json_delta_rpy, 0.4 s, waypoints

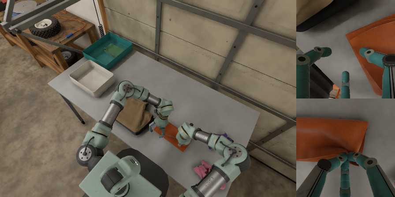R 472 -86 870, 12 0 -99, -50 -86 -6, 0, tips 0 -4 149, 9 7 149, -7 2 147. L 439 88 865, -34 0 -94, 94 -1 -34, 65, tips 0 40 147, 35 -20 147, -35 -21 147. Base. Camera 30 -130 1959, 45 33 -83, 58 -81 0

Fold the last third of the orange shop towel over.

{"right": {"position": {"x": -8.0, "y": 1.5, "z": -9.3}, "rotation": {"roll": -0.1, "pitch": -2.0, "yaw": 0.0}, "thumb": {"thumb_x": 0.0, "thumb_y": 12.9, "thumb_z": -6.7}, "index": {"index_x": -14.2, "index_y": -10.0, "index_z": -8.7}, "middle": {"middle_x": 12.3, "middle_y": -4.6, "middle_z": -6.9}}, "left": {"position": {"x": -0.1, "y": -0.1, "z": 0.0}, "thumb": {"thumb_x": 0.0, "thumb_y": 0.1, "thumb_z": 0.0}, "index": {"index_x": -0.2, "index_y": -0.3, "index_z": -0.1}, "middle": {"middle_x": -0.1, "middle_y": 0.0, "middle_z": -0.1}}}
